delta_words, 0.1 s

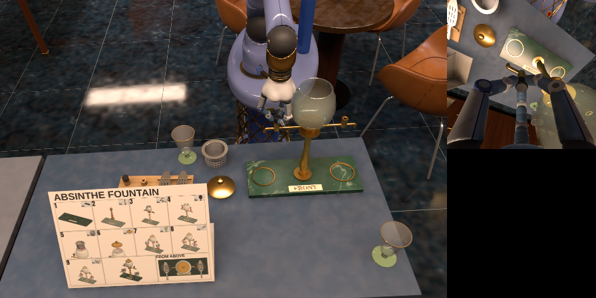R 114 771 823, 0 100 0, 100 0 3, 15, tips 0 -15 145, 13 8 146, -14 8 146. Base. Camera 1065, -4 74 68, 100 5 0

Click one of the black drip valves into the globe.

R up 2 close 15t501522488i472483479m527484481 B500500500
